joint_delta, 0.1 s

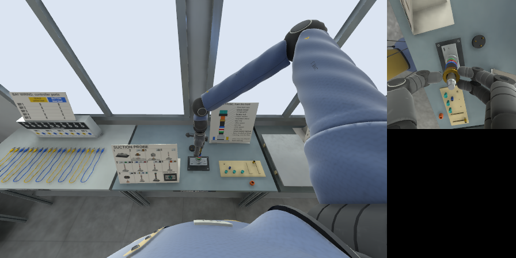R joints 102 27 -132 119 -53 -8 -159, 599 -127 199, 0 0 -100, 91 -42 0, 30, tips 0 -30 159, 15 22 160, -15 23 160. Torso joints 934. Base. Head -9 48. Camera 136 -18 947, 66 -10 -75, -16 -99 0

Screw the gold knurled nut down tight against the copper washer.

R484513525500476494665496t500505499i500499499m500498499 T499 B500500500
